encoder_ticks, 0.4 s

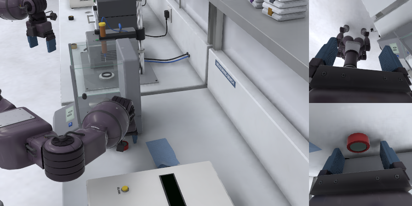R joints -35 80 60 125 99 -64 -29, 494 -489 24, 24 24 -94, -72 70 -1, 80. L joints 142 50 -72 103 -67 98 -92, 609 -18 248, 0 0 -100, 0 -100 0, 94. Torso joints 87. Camera -425 -1256 847, 72 49 -49, 55 -84 -3
1650,2960,2736,3468,3173,1316,1714,80,3666,2614,1224,3225,1289,3160,999,94,87

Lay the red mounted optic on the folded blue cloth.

1652,2960,2728,3468,3169,1322,1710,80,3666,2614,1224,3225,1290,3159,999,94,87
